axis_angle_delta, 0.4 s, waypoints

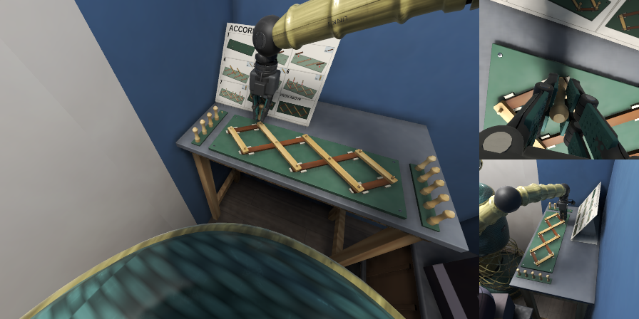R 614 217 63, 0 0 -100, 6 -100 0, 14. Base. Camera 118 35 435, 56 30 -77, 47 -88 0

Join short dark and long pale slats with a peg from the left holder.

position: -0.1 -0.2 -0.5; rotation: -0.58 0.81 -0.09 0.3; gripper: 0.0
base: 0.0 0.0 0.0
